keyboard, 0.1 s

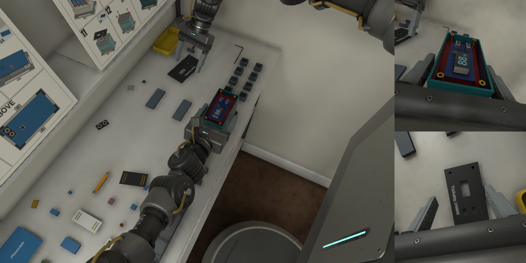R -18 701 691, -30 87 -40, -80 0 60, 81. L 79 662 453, 44 18 88, 89 0 -45, 84. Base. Camera 1585, 2 86 51, 100 -2 0

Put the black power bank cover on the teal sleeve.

R> a1 f1 w1 L> a6 r1 s13
